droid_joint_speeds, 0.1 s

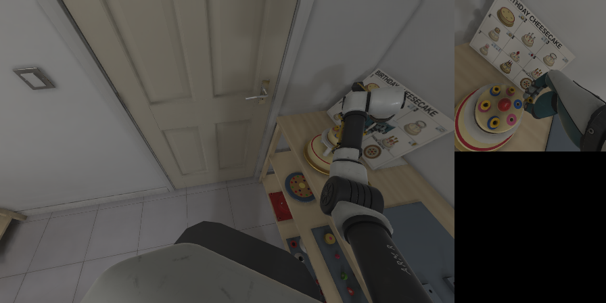R joints 53 0 55 -26 -78 47, 678 -305 214, 7 1 -100, 68 -73 4, 6, tips 15 35 124, 24 53 125, 6 59 125, -10 43 56, -22 42 51. Torso joints 462. Base. Camera 62 25 695, 55 22 -80, 37 -93 0

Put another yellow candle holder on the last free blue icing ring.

[0.04, -0.05, -0.10, -0.16, 0.01, 0.16, 1.00, 0.000, 0.000, 0.000, 0.000, 0.000, 0.000, 0.000, 0.000, 0.000, 0.000, 0.000, 0.000, 0.000, 0.000, 0.000, 0.000, 0.000, 0.000, 0.00]
